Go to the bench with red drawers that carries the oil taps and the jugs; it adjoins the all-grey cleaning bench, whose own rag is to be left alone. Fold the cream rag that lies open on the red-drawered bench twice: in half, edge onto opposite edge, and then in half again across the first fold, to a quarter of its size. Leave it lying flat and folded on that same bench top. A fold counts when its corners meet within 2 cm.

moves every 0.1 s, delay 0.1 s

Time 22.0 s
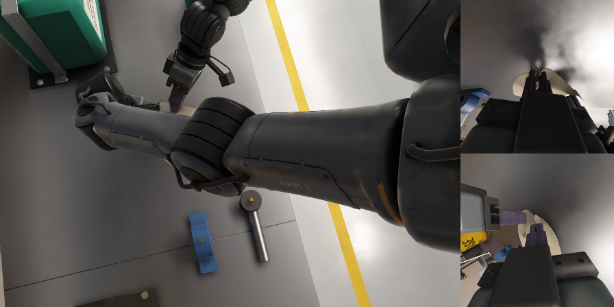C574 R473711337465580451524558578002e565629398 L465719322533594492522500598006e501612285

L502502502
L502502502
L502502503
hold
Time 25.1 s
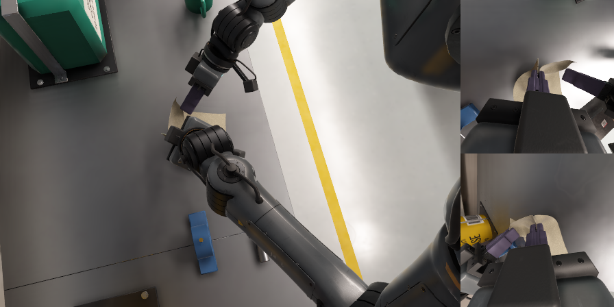C574 R482706336451574453522562576002e579626400 L477704318464585538542479588002e550625231

hold
R505500499500499502500 L505501499500500503500
R508500499499498504500 L509501498499499507500
R511501499499499505500 L512501498499499509500
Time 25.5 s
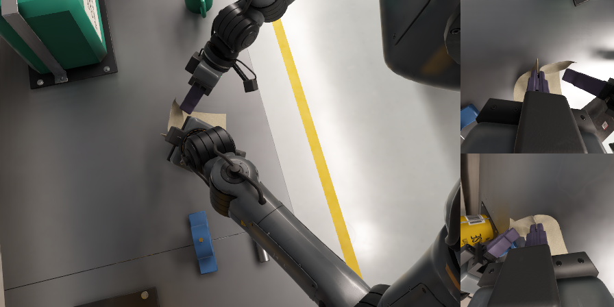C574 R482706335450572452519563575002e581625401 L478704318461584538543480588002e552624230

R509500499499499505500 L510500498500499509500
R508500498499499505500 L509500497501499508500
R509501498500499505500 L509501498501500507500
R510502498500500505500 L511503498500500506500
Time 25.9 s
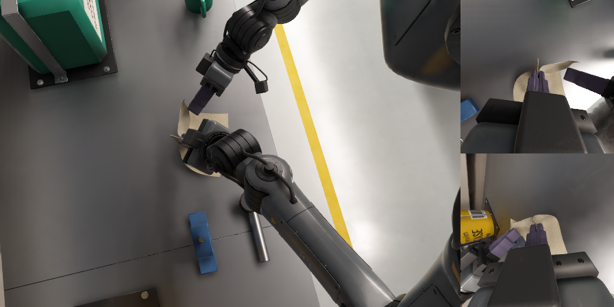C574 R487706335446568451513565575002e585624402 L483704317450578537544485589002e556623228

R510503498501500505500 L511504497501500507500
R509504498501500505500 L510505498501500507500
R508505498501500505500 L509506498501500505500
R505503499501500504500 L505504499501500503500
